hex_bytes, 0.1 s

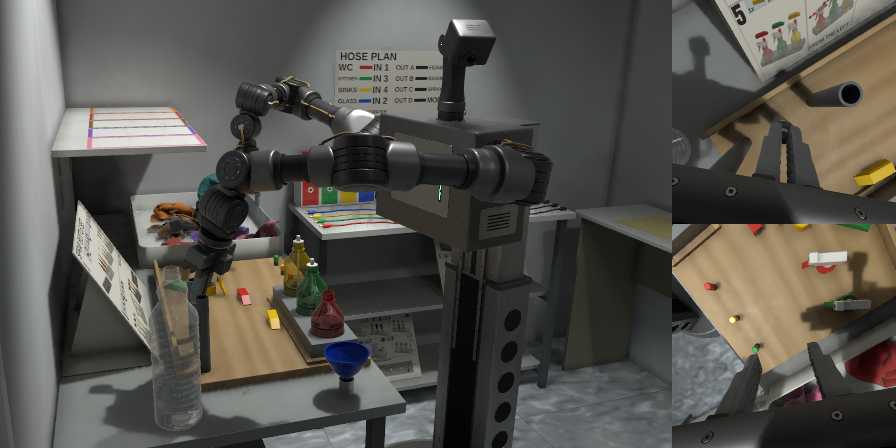R -241 474 1790, 0 99 -11, -100 0 2, 50. L -274 537 1270, -30 94 15, 43 0 90, 8. Base. Camera 695, 1 29 96, 100 -2 0

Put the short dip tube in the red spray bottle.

8008008008008008008BE800800800800800800F01800800800
